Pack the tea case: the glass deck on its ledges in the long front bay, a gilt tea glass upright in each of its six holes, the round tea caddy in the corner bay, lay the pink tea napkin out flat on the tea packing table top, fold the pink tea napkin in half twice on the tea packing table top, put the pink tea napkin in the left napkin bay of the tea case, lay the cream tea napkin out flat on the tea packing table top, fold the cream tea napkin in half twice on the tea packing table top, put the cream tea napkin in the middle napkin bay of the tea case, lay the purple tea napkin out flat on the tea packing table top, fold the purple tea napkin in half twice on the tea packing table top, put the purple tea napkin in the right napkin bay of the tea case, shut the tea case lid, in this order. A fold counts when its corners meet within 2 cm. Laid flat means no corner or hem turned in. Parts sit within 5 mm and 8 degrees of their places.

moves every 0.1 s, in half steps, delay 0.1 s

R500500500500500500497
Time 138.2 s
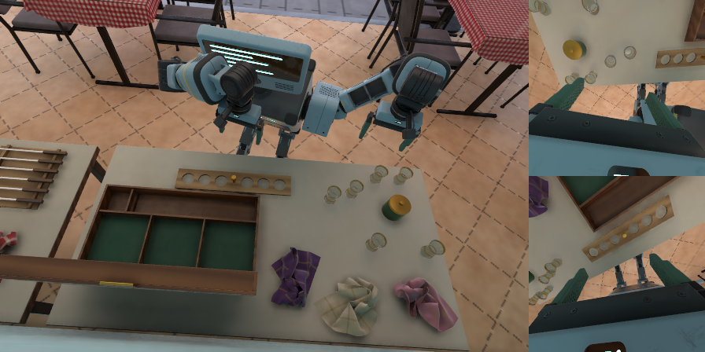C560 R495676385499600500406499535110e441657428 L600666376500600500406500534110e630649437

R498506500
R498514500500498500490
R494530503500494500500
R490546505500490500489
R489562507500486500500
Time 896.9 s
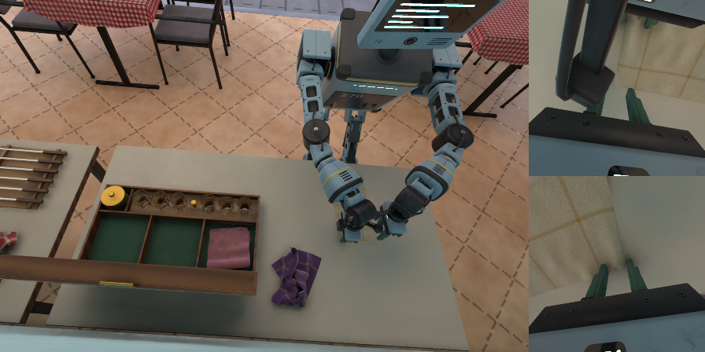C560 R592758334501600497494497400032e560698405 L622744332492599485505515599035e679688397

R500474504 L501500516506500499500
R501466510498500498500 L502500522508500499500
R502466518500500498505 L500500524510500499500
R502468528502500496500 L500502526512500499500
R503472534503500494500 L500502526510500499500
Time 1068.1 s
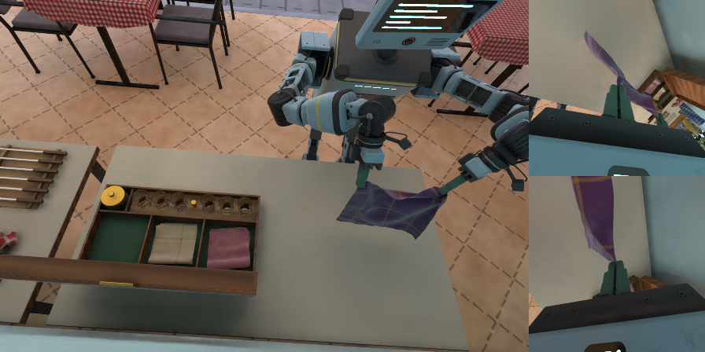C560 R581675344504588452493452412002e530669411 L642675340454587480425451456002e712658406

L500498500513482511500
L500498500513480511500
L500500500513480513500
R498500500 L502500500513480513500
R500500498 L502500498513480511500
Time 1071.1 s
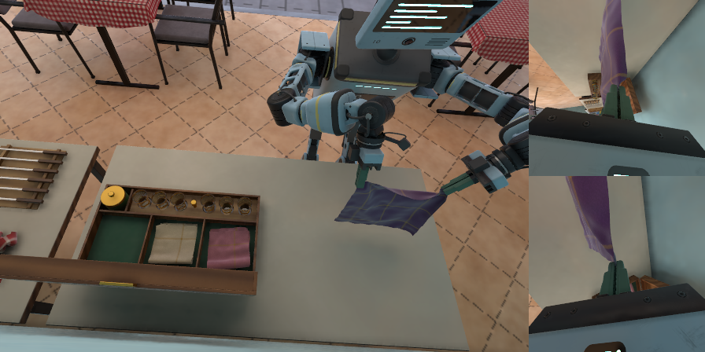C560 R581675344504588452493452412002e530669411 L643674341434572477498469405002e723664409

R499514486 L501514484
R498520480 L498518478e490502495
R498524474 L496524472
R497528470 L495526470
R498530474 L498528474
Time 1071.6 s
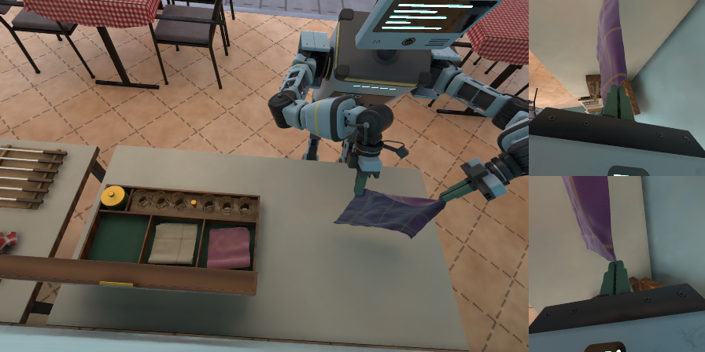C560 R580680338504588452493452412002e531671410 L643679335434572478498469405002e719665407

R496530482 L500528480
R499528492 L499528490498502498500
R500528500 L500532500496504496500
R501530510500500502500 L501532512496504496500
R502530518 L502534520496504496500
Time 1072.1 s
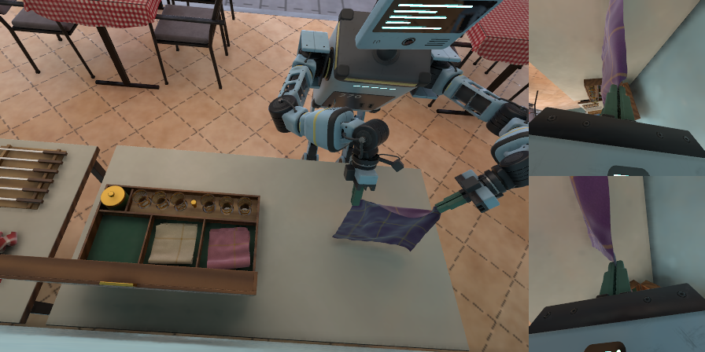C560 R580689336504588452493452412002e530676410 L642687332435573477495467406002e720670406

R502534524 L500536524494506497500
R500536526 L500536526494506495500
R502536526500500502500 L500536528496504494500e523506510
R502532528 L501534530496506496500e527506516
R503532530 L503530530494508497500
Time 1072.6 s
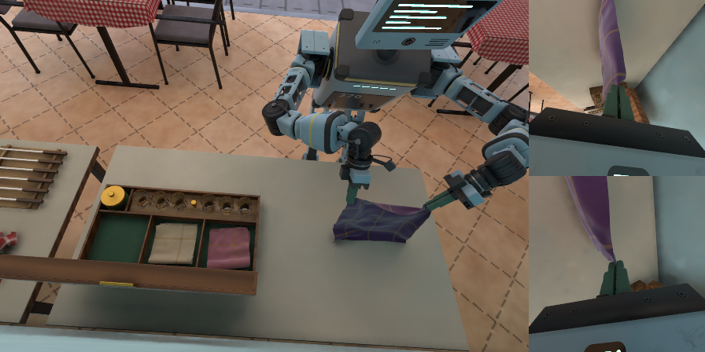C560 R580698342502588452494452413002e524683412 L642697339437574477489462408002e727673409

R503532530502500500500 L502530528494510495500
R501530530 L502532528493512493500
R503526530502500502500 L501530530493512493500
R501528530 L503528532493512493500
R501528532502500500500 L501528534493512493500
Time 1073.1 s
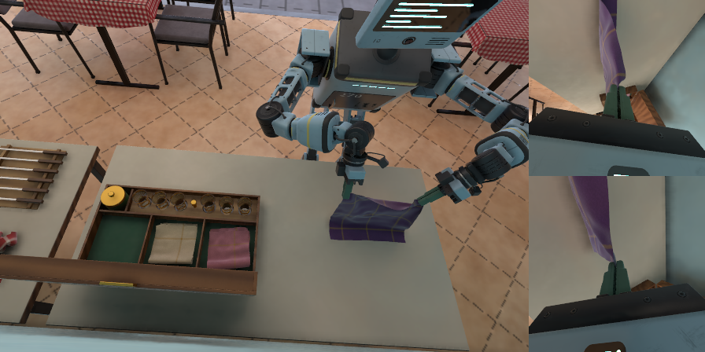C560 R581706351502588453494453412002e520688414 L643706347439576478478457412002e732676412

R501530532504500500500 L501530532493512493500
R501528532 L501530532493512493500
R503530532e485510509 L503528532491512493500
R503530530502500500500 L503528532491512493500e513504509
R501530530 L503530532493514493500e515502511
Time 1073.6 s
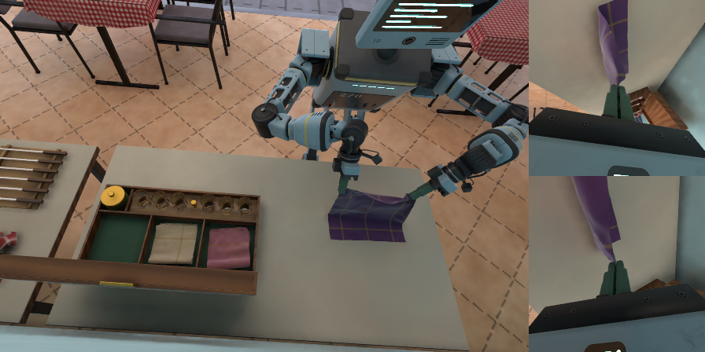C560 R581713359502589454494454411002e517691417 L643713355442579479466453418002e735678414

R501530530 L503530530494514495500
R501532530502500502500 L503530532494512495500
R503530530 L503528534493512493500
R503530530504500502500 L503530532493512493500
R503530530 L503532530493512493500
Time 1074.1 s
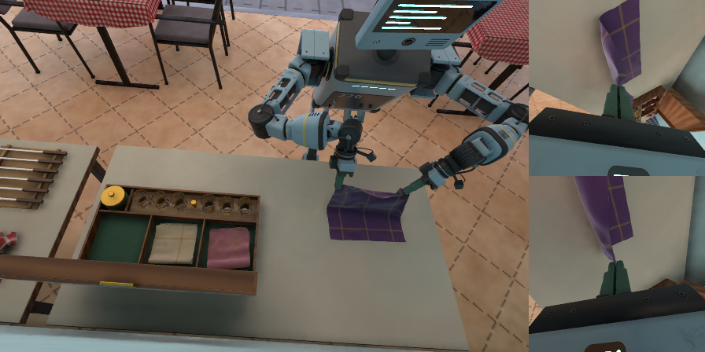C560 R581722367501589455494455411002e513696419 L644721364445581480454450426002e739680417

R503530530 L503532532493512493500
R503530530502500500500 L503530532491512493500
R503528530 L501528532493514493500
R503530534504500500500 L501528532495516492500
R501530532 L501530532495518492500e504502504
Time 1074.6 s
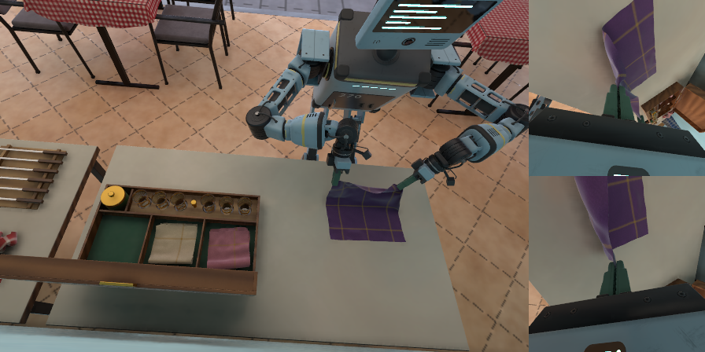C560 R582731376501590457494457410002e511702422 L644730374449584481441450437002e741683419

R501530532504500502500 L501530530496518494500
R503528532504500502500 L501530530496516494500
R503528532504500502500 L503532532495516492500
R503530532 L501528534493518493500
R503530532504500500500 L501528534493516493500
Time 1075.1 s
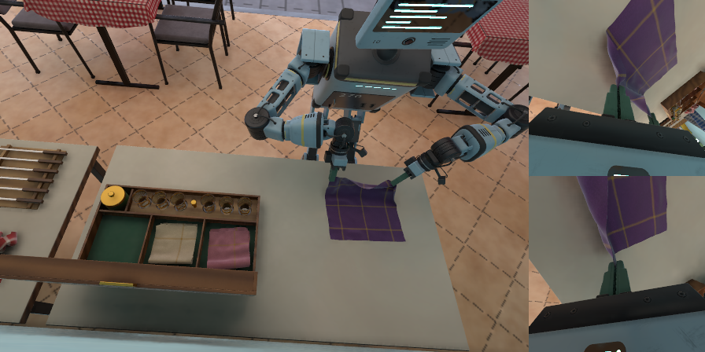C560 R582739385500592460494460408002e510706424 L644738382451586485428451451002e742685420

R503528532504500500500 L503530534495516492500
R503526532504500502500 L503528532495518492500
R501528532504500502500 L501528532496518494500
R501526532504500500500 L501526534497518494500e502500500
R501526534504500500500 L503526536499520494500
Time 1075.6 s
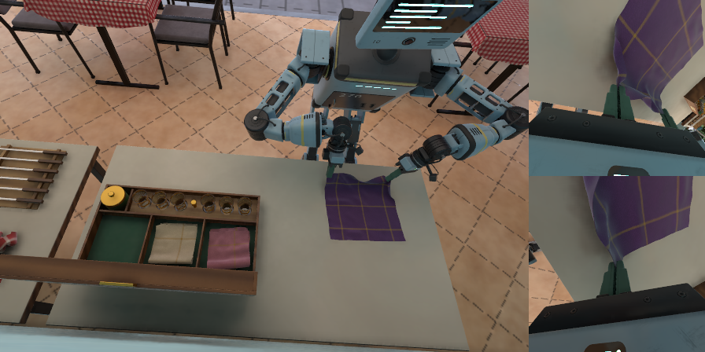C560 R583746393499593463494463407002e509710426 L645745390454588488419453464002e742687420

R503522536504500502500 L503522536499520494500
R505522536504500502500e500508504 L503522538499518494500
R503522536504500502500 L503522538499518494500
R501518534504500500500 L503520532500518496500
R501516530504500500500 L502516528500516496500
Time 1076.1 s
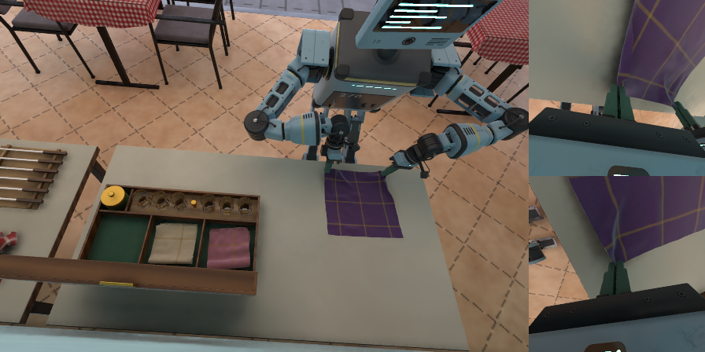C560 R584752403498594466494466406002e509713428 L645752400458591495412458480002e742688420

R502512520 L502510520500510498500
R501506512 L501506512500506498500
R501502506 L501504506
L500502502
hold
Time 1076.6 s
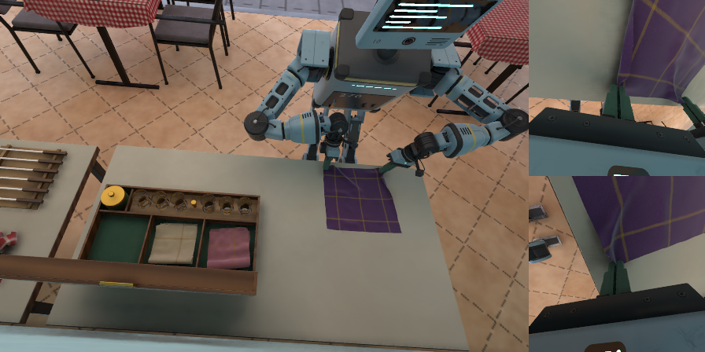C560 R584755408498595468494468406002e509715429 L646755405460592499409460488002e742689420

hold
L500500500500500500514
L500500500500500500506
hold
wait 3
L500498500500500500508
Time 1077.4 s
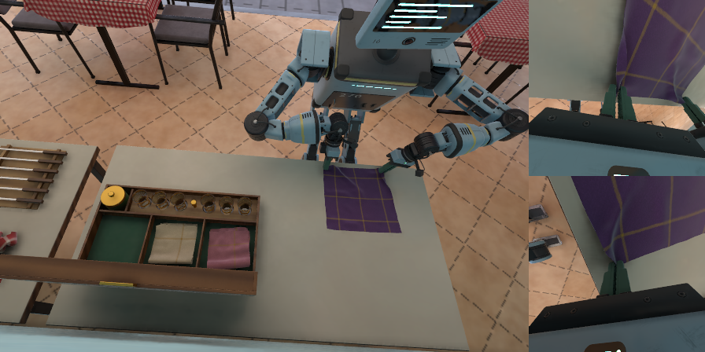C560 R584755408498595468494468405002e509715429 L646755405460592499409460488006e742689420

hold
L500498498500500500512
L500498500
L500498500500500500506
L500498500
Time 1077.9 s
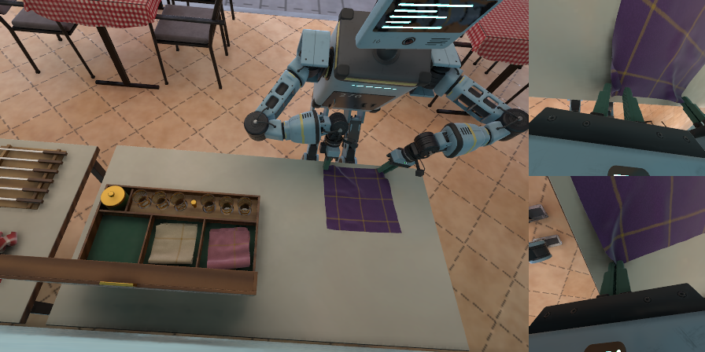C560 R584755408498595468494468405002e509715429 L646754405460592499409460488028e742689420

hold
L500498500
hold
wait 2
L500500500500500498500
L498500500499500492503
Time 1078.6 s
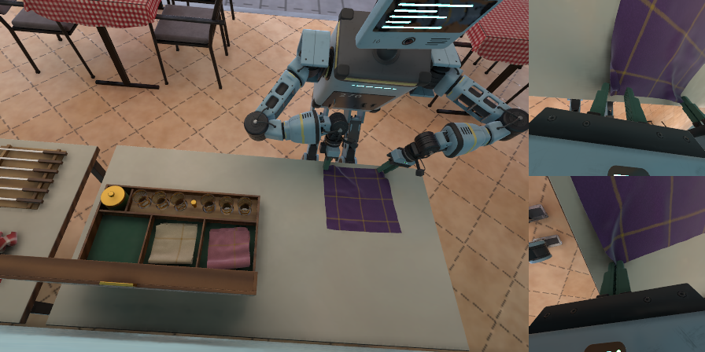C560 R584755408498595468494468405002e509715429 L646754405460592499409460488028e742689420

L498498500501502486500
L498496498500502480505
L500496498500502474500
L500496500499502470504
L498496500499502468500e438472459
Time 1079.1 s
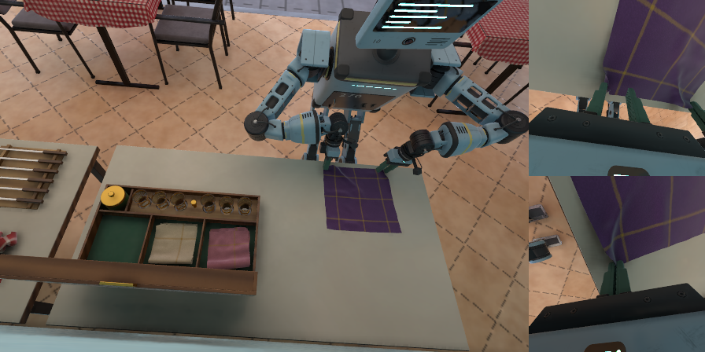C560 R584755408498595468494468405002e509715429 L646753405474597499404474489034e735686414

L498498502499504468503
L498498500499502470500
L500500500499502470504
L502502500499500468500
L500502500499500468503
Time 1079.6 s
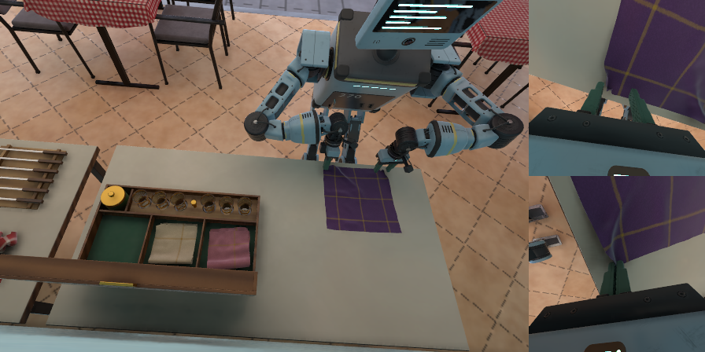C560 R584755408498595468494468406002e509716429 L645753405503600499400503491045e718680404

L500502500497500470500
L502504502497500470500e434484484
L502506502498500476500
L502506500499500484500
L506506501499500492500
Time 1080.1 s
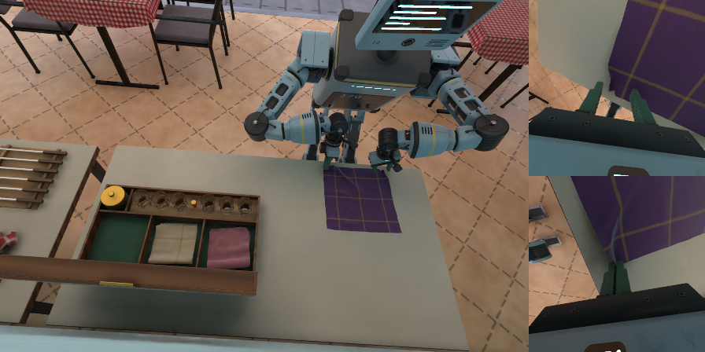C560 R584755408498595468494468406002e509716429 L646754405532595498406532491048e700677398

L506506501500500496505
L506504501
hold
L506500499500500502497
L510500499
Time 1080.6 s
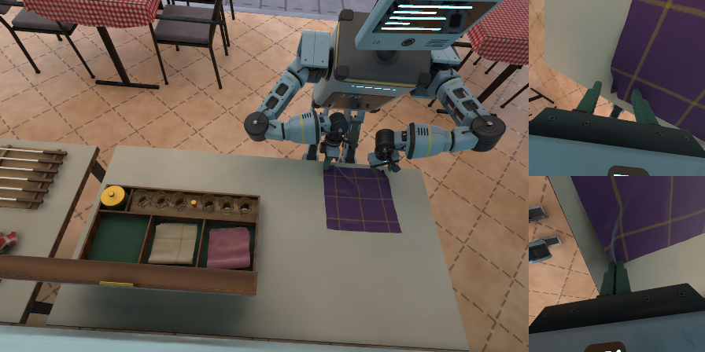C560 R584755408498595468494468406002e509716429 L647755406535594497407534491053e700677398

L512500499
L514500499
L514500501
L514500501
L514500501
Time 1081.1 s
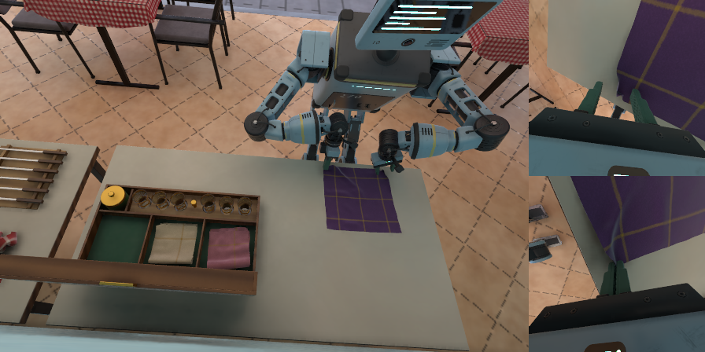C560 R584755408498595468494468405002e509716429 L650755406534594498406534491050e704677399

L516500503
L516500503
L514500503
L514500503
L514498503
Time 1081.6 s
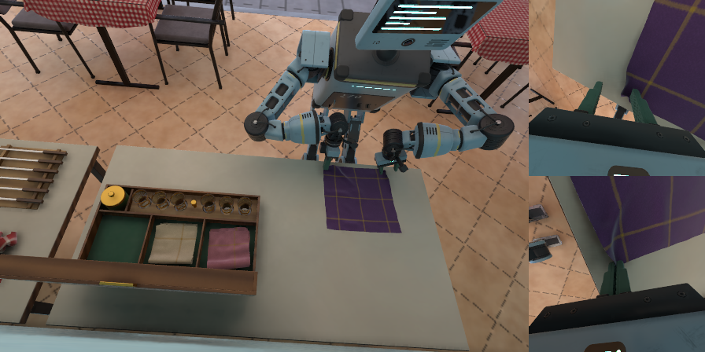C560 R584755408498595468494468405002e509716429 L655755406534594498406534491050e708677401

L512500501
L510500501
L508500501
L506500501
hold
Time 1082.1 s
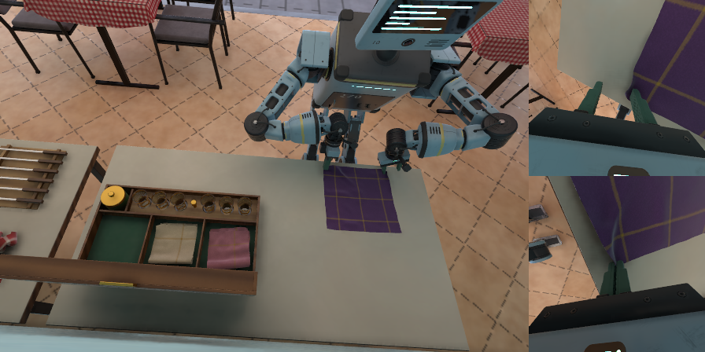C560 R584755408498595468494468405002e509716429 L658755407534594498406534491050e711677401

hold
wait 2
L500502500
L500504500
L500506500
hold
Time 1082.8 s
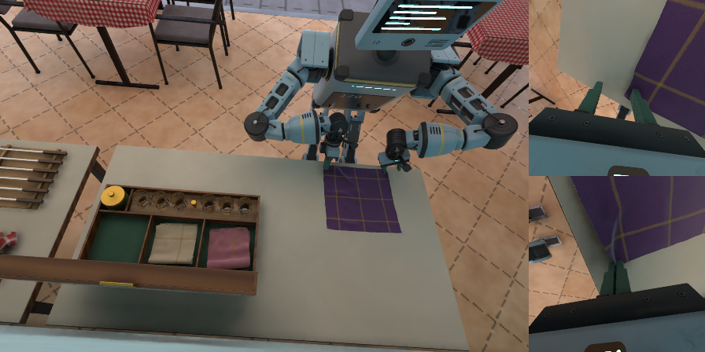C560 R584755408498595468494468405002e509716429 L658755407534594498406534491050e711677401

L500500500
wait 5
R500500500500500500507
hold
hold
hold
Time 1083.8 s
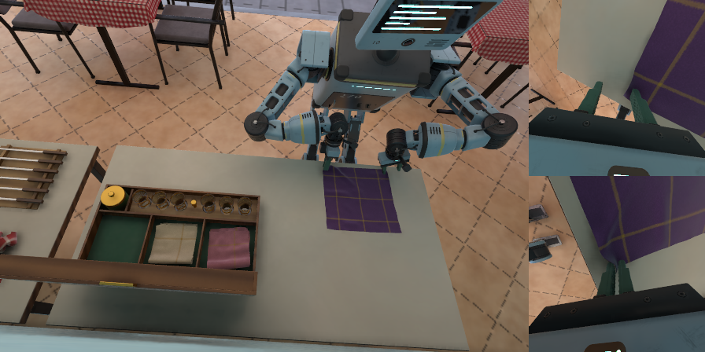C560 R584755408498595468494468406008e509716429 L658755407534594498406534491050e711677401

R500500500500500500512
hold
R500498498500500500514
R500494498
R500492500500500500511
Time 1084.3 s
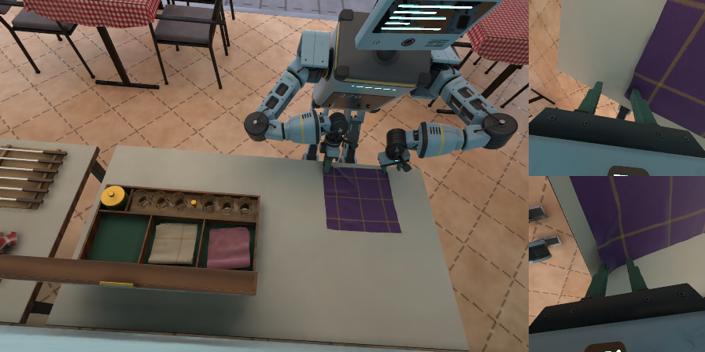C560 R584754408498595468494468406034e509716429 L658755407534594498406534491050e711677401

R500492502
R498494500
R498496500
hold
hold
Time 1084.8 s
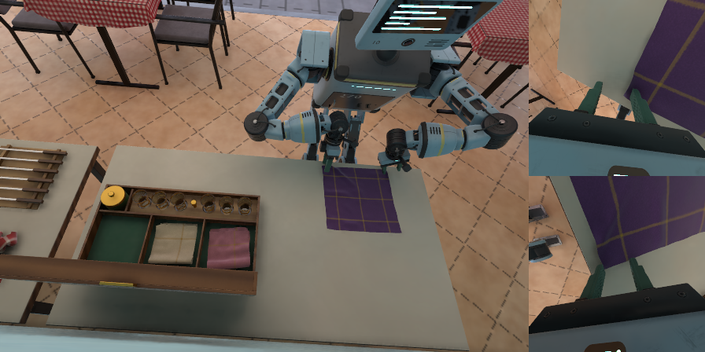C560 R583753408498595468494468406044e509715429 L658755407534594498406534491050e711677401

R500494498 L500498500
R502484496e499478490 L500494500
R501470494e498458482 L498486500
R501460490500498500500e498450480 L498478500
R502464482502490502500e502454482 L496474498
R506470471503482506500e505468484 L492474499502500500503
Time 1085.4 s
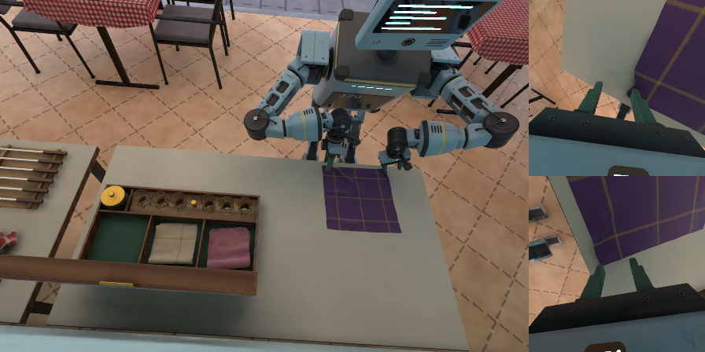C560 R584746406499595468496468405044e509705424 L657751407534594497406534491050e711675402

R511478461504476506500 L488476499502502502500
R512484455504474506500 L484478499500502504495
R512488455505472508500 L480482500501502508500
R512488457503470508500 L476486500501504510500
R512488455503470508500 L474488498501504508500
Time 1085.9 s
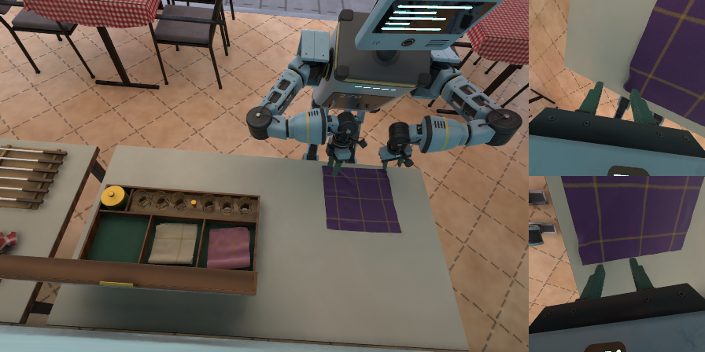C560 R587741395500596472521472406044e513700420 L653745407530595498405530493048e710672402

R512488453505472508500 L472488498503502508500
R512490455505472508500 L474488498503502510500
R514490457503472506500 L474488498501504510503
R514488455503472506500 L472488498501504510500
R514488455505472508500 L472488498501504508495
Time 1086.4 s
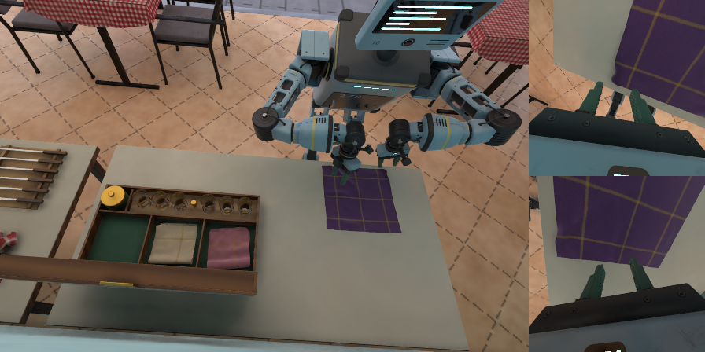C560 R590738382501597475548478415044e519696416 L646742406522598498402521496051e708672401

R514488455505472508500 L474488498503504508500
R516490456503472508500 L474488500503502510500
R519496458503470506500 L472490500501502510500
R523500462502470504500 L472492500501504508500
R525504462502472504500 L470494501501504508500e486494497
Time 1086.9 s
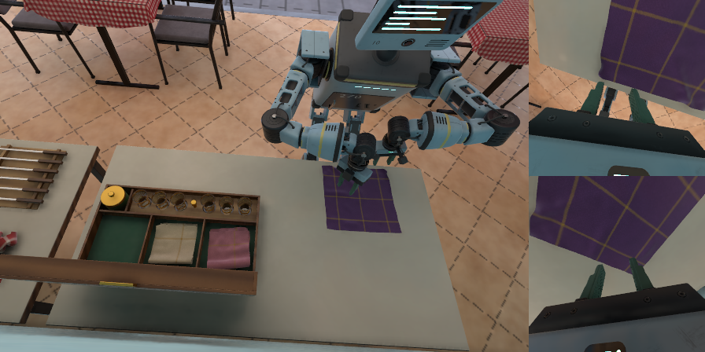C560 R595735370500598480571485431044e527693411 L638739406513599499401513499046e706672400

R529504461502472504500 L472494500499502508500
R529506461504470504500 L472496498499502506500
R529506461504470506500 L472500498498502504500
R527506462502472504500 L472502498498502504500
R527506464502472504500 L470504501499502506500
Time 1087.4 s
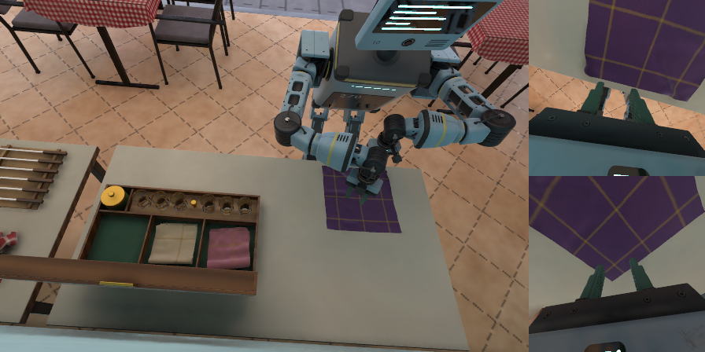C560 R603737359501599484588491453044e539692407 L630738406508600498400508502046e701672399

R527508464502470504500 L470504501499502506500
R527506464502470504500 L470504499496504504500
R527506462504470504500 L470504499496504504500
R527506462504472504500 L470504501499502506500
R525506466502474504500 L474504500
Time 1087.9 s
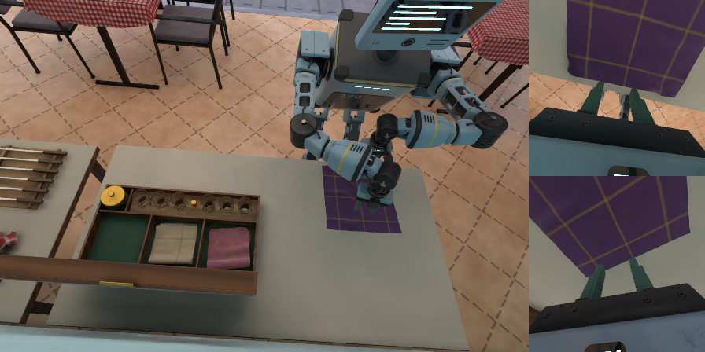C560 R611739349502599488598496479044e553690405 L622739405503600496400503504046e695673398

R522504470500478504500 L478504500498502504500
R514502479500484502500 L484502501
R509502487500490502500 L490500501
hold
R502500498
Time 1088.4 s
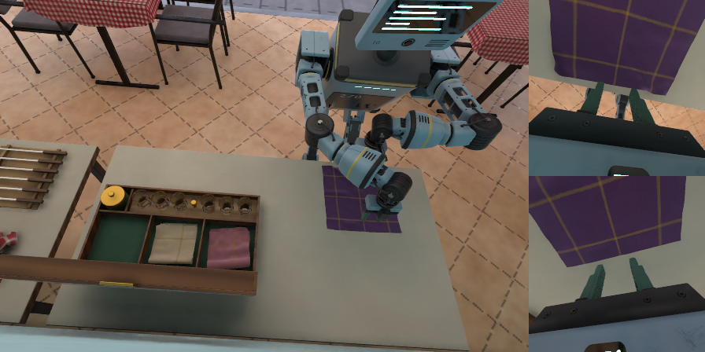C560 R615740343501599490600499494044e562689404 L617740405500600495400501505046e692674398

L500500500
hold
R500502500
R500504500 L500504500
R502510500 L500510498
R502518498 L500516498
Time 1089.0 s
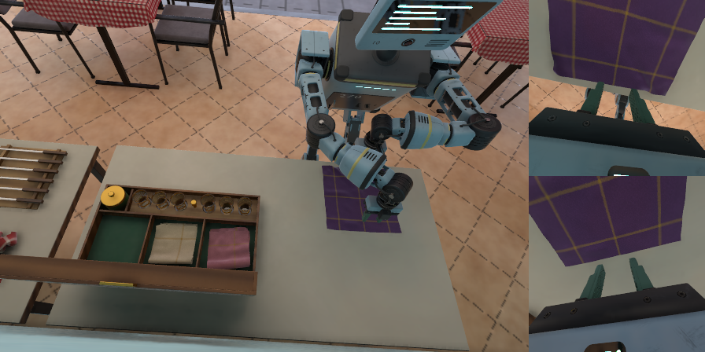C560 R615741343501599490600499494044e563690404 L617741405500600495400501505046e692675398

R502526498e504506500 L502522500e500506502
R502532498 L502530502
R502534498 L500534502
R500536500 L500536500
R502534500 L502534500
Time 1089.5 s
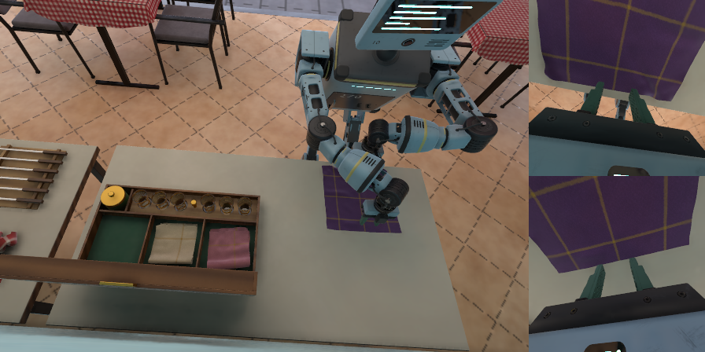C560 R616748342501599490600499494044e564692405 L617748405500600495400501505046e692678397

R502530500 L502532500
R500526500 L502526500
R500520500 L500520500
R500512500 L500512500
hold
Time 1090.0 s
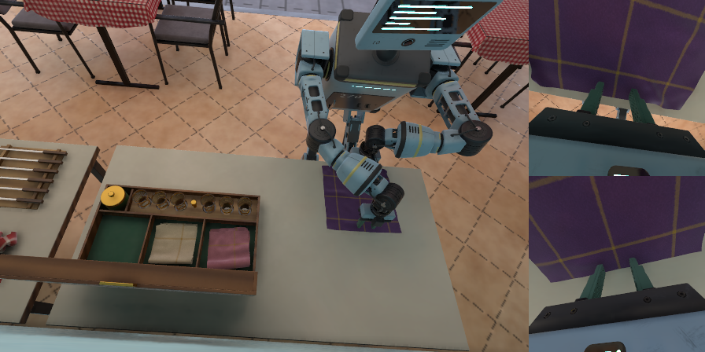C560 R616756342501599490600499494044e565697405 L618755405501600495400501505046e691683397

hold
R500500500
hold
R500502500 L500502500
R500508500 L500508500
R500516500 L500516500
R500518500 L500518500
R500518500 L500518500
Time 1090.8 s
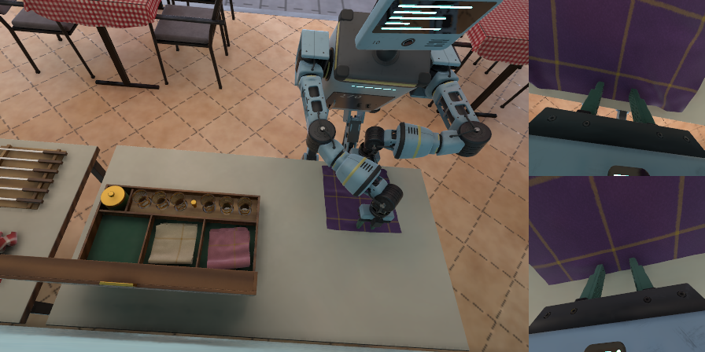C560 R616758342501599490600499494044e565698406 L618758405500600495400501505046e691685397

R500514498 L500514500
R500512498 L502512498500500500500
R500510500 L502510500
R500508500 L500508500
L500506500
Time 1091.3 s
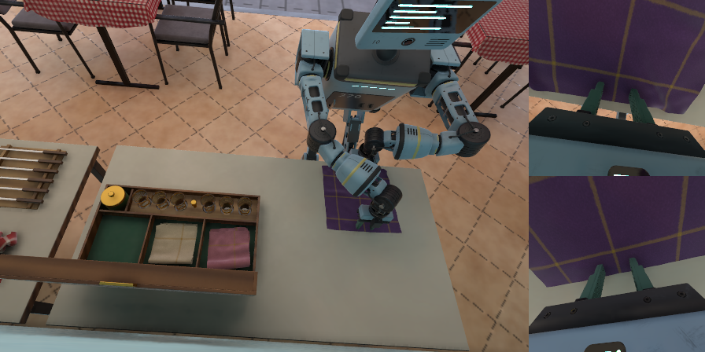C560 R616758342501599490600499494044e565698406 L618758405500600495400500505045e691685397

R500506500500500500492 L502506500500500500490
L502504500500500500490
hold
R498504500500500500503 L500504498500500498504
R498506500500500500496 L500506498500500498497
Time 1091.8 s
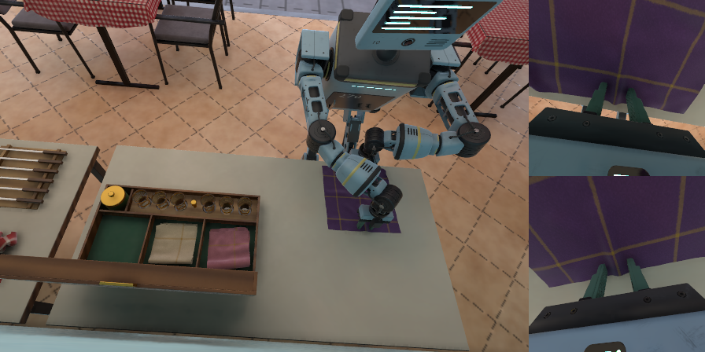C560 R616758342501599489600499494036e565698406 L618758405500600495400500505036e692685397

hold
L500504500500500500500
L502504500
R500506498502500500493 L502506500500500500493
hold
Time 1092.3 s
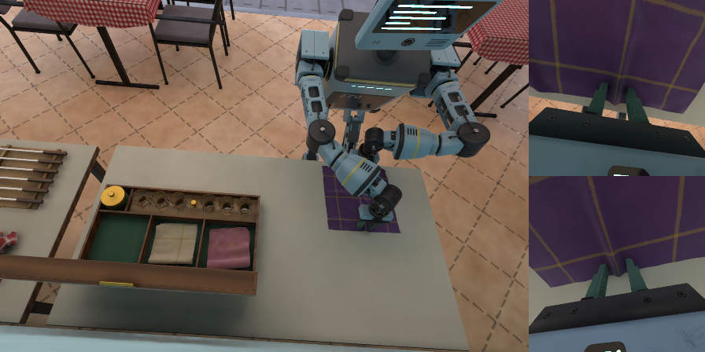C560 R616758342501599489600499494026e565698406 L617758405500600495400500505027e692685397

R500506500500500500500
hold
R500504500500500500495 L502504500500500498495
R500506500
hold
